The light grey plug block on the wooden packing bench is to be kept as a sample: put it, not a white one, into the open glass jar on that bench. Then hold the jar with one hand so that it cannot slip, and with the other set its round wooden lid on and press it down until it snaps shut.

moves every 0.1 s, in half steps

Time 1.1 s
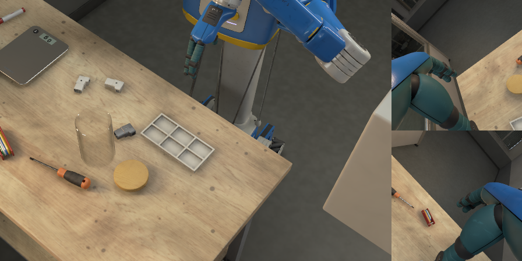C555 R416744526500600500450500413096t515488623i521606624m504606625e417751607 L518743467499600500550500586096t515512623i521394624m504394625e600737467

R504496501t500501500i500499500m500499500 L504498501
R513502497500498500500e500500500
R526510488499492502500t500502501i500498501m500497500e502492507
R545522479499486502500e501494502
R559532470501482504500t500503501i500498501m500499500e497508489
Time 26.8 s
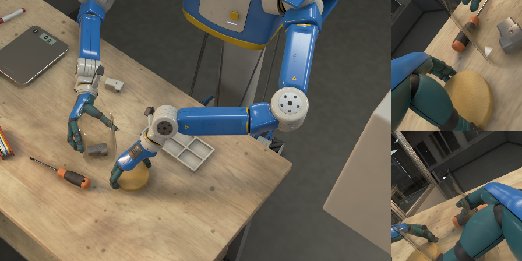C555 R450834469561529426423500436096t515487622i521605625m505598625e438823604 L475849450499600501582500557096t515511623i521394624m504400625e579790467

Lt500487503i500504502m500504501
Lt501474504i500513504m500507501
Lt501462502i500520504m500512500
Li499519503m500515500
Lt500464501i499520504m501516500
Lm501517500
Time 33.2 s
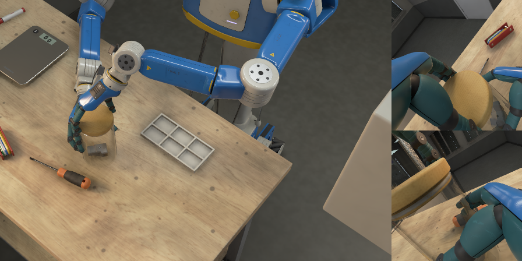C555 R450834469561529426423500436096t515488623i521603625m504599626e438822603 L450810470498600502582501557094t514506624i521396625m504399625e555769471

L504510501
hold
hold
L504512501
L504514501
L504516501
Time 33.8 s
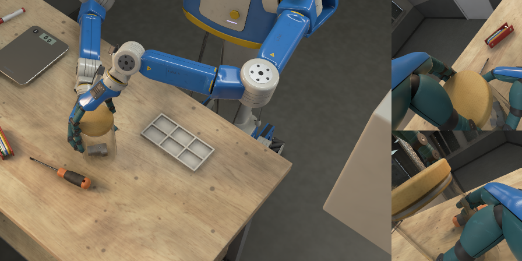C555 R450834470561529426423500436096t515488623i521603625m504599626e438822603 L450811470497600502582501557094t514506624i521396625m504399625e555769471

L504518501
L505520503
L505524503
L506526502t502463501i500520504m500514500
L506528502
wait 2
L504522501
L504518501
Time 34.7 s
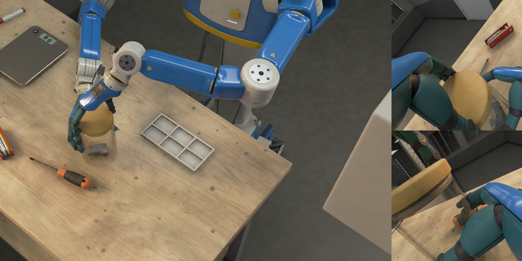C555 R450834470561529426423500436096t515489623i520604625m504599626e438822603 L450811470497600501582502557094t514506624i521396625m503398625e555770471

L504512501
L504508499
L504504501
L504500501
L504498501
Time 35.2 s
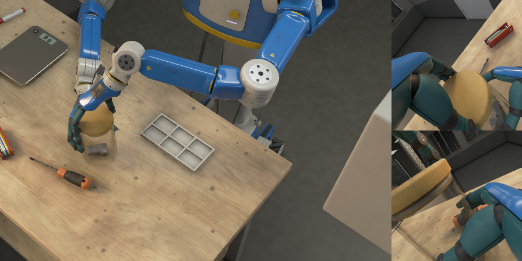C555 R450834470561529426423500436096t515488623i521604625m504599626e438822604 L450811470498600502582501557094t514505624i522396625m504398625e555770471

Rt499519503i501492502m500490500 L504494501
L504492501
L502490501
hold
hold
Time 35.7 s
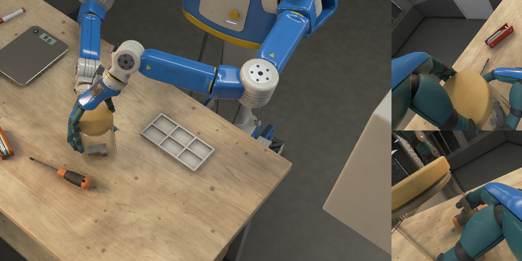C555 R450834469561529426423500436096t515489623i521603625m504599626e438822604 L450810470498600502582501557094t514505624i522396625m504398625e555769471

hold
hold
L504492501
L504486501
L504482501
L504482501
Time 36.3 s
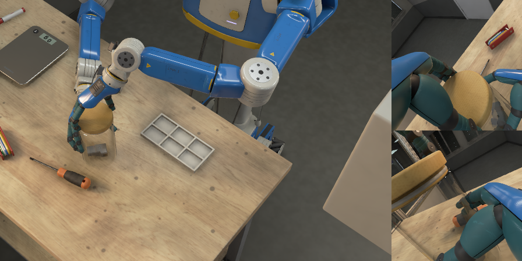C555 R450834469561529426423500436096t515489623i521603625m504599626e438822603 L450807470498600502582500557094t514505624i522396625m504398625e555768471

hold
hold
L502504501
L502508501
L504512501
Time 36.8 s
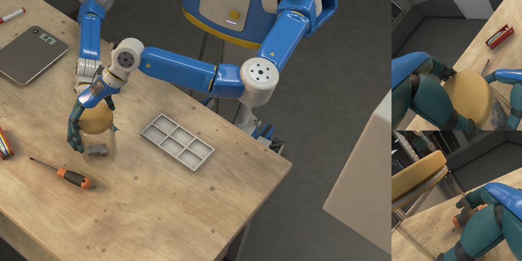C555 R450834469561529426423500436096t515489623i521603625m504599626e438822603 L450808470498600502582500557094t514505624i522396625m504398625e555768471

L504512501
L504510501
L502506501
L504506501e500502500
L504508501e500502500
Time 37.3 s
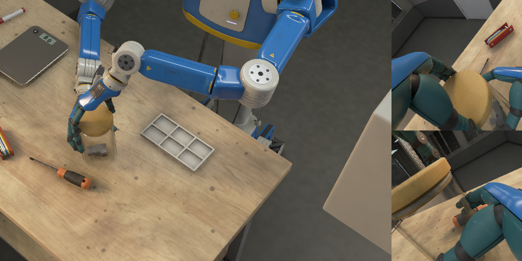C555 R450834469561529426423500436096t515489623i521603625m504599625e438822603 L450810470498600502582501557094t514505624i522396625m504398625e555769471

L504510501e500502500
Ri500494502m500488501 L504514501
L504518501t500464500
L504520501
L504524501
